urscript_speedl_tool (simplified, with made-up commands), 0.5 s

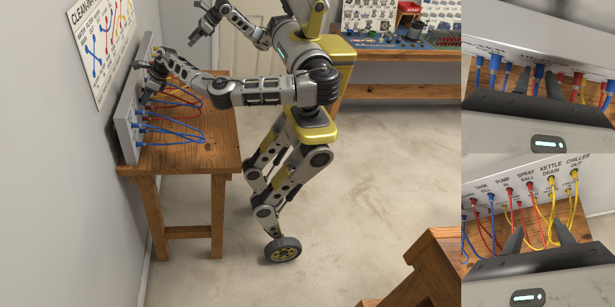R -158 552 1330, -69 72 -5, -7 0 100, 60. L -312 651 981, -51 86 -4, -7 0 100, 30. Base. Camera 1590, 3 69 73, 100 -4 0

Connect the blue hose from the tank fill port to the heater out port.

right: speedl(in_tool([0.000, 0.000, 0.000, 0.00, 0.00, 0.00]), a=5)
right: rq_move(115)
left: speedl(in_tool([0.001, 0.001, -0.124, 0.00, 0.00, 0.00]), a=5)
left: rq_move(185)
set_base([0.000, 0.000, 0.000])
